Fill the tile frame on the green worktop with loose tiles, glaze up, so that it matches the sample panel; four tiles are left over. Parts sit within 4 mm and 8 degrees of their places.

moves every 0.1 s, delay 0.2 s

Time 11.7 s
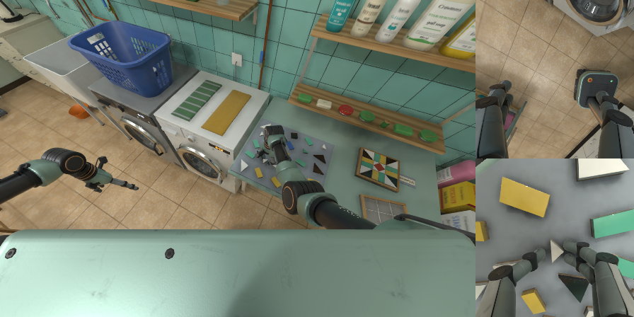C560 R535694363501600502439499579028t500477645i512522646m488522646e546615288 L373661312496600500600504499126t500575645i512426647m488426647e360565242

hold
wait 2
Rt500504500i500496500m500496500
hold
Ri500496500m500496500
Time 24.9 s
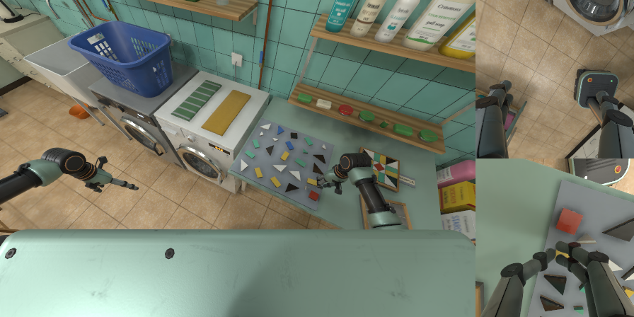C560 R605684320499600502401499514000t500493643i512509645m488508645e605615243 L372661312496600500600504499126t500575645i512426647m488426647e360566242

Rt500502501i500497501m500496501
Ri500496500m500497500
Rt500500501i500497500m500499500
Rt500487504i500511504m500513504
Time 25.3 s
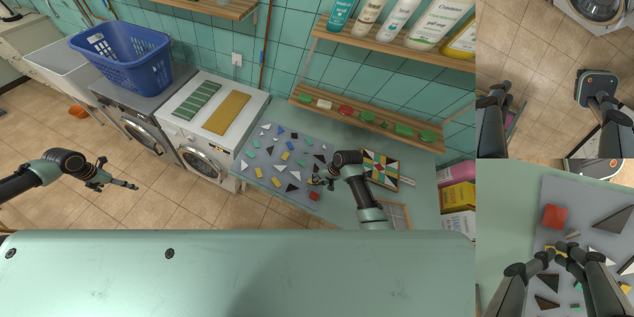C560 R597684324500600502403500523000t500494646i512508647m488506647e598620247 L373661312496600500600504499126t500575645i512426647m488426647e361566241

Rt500467507i500531506m500531505
Rt500444503i500553504m500553504
Rt500445497i500556497m500551499
Rt500466495
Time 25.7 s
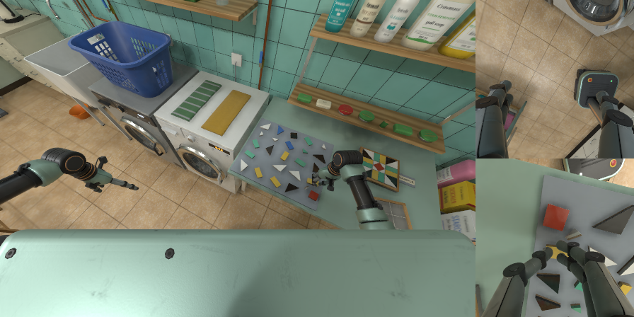C560 R596684324500600502403499523015t500483650i512515650m488515650e596620247 L372661312496600500600504499126t500575645i512426647m488426647e360566242

Rt500480494i500523494m500523494
Rt500489496m500514495
Rm500509497
Rt500503498i500496499m500498498
